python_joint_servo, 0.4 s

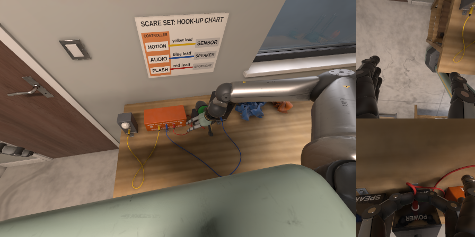R joints 86 52 -108 119 -63 -25 63, 474 -219 47, 25 5 -97, -1 100 5, 0, tips 0 -12 130, 23 88 140, 0 6 132, -23 88 140. L joints 23 129 -14 129 -75 36 -149, 305 468 337, 0 0 -100, 0 -100 0, 126, tips 0 76 145, 23 -74 147, 0 -74 147, -23 -74 147. Torso joints 750. Base. Head -10 55. Camera 121 -12 666, 56 -10 -82, -17 -99 0
right.servo_j([1.493, 0.903, -1.882, 2.084, -1.102, -0.428, 1.101])
right.gripper.move(0.000)
right.move_thumb(0.000, -0.012, 0.130)
right.move_index(0.023, 0.088, 0.140)
right.move_middle(0.000, 0.006, 0.132)
right.move_ring(-0.023, 0.088, 0.140)
left.servo_j([0.401, 2.256, -0.248, 2.251, -1.313, 0.622, -2.606])
left.gripper.move(0.126)
left.move_thumb(0.000, 0.076, 0.145)
left.move_index(0.023, -0.074, 0.147)
left.move_middle(0.000, -0.074, 0.147)
left.move_ring(-0.023, -0.074, 0.147)
torso.move(0.750)
base.move(0.000, 0.000, 0.000)
head.move(-0.172, 0.961)

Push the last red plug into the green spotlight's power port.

right.servo_j([1.495, 0.902, -1.878, 2.077, -1.098, -0.433, 1.096])
right.move_thumb(0.000, 0.004, 0.119)
right.move_index(0.023, 0.085, 0.141)
right.move_middle(0.000, -0.018, 0.113)
right.move_ring(-0.023, 0.085, 0.141)
left.servo_j([0.393, 2.255, -0.243, 2.247, -1.312, 0.621, -2.605])
